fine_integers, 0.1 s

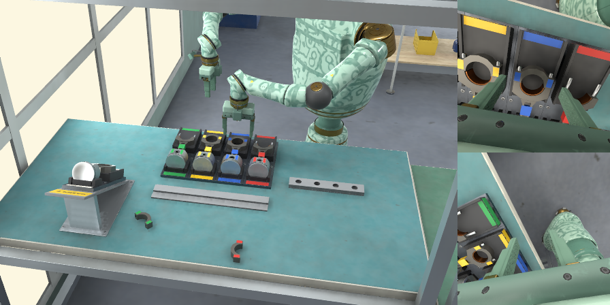R 480 -193 161, -1 0 -100, -77 -64 0, 50. L 488 34 92, 0 -1 -100, -76 65 -1, 88. Base. Camera 1380 1442 1152, -43 -70 -57, -86 51 1
48011,-19323,16071,28440,-13318,-88,5037,48848,3398,9189,-13229,28484,-134,8822,0,0,0

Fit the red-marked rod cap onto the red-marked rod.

48010,-19329,16075,28440,-13318,-86,5037,48809,3363,9139,-13228,28486,-130,8821,65,-1,-12
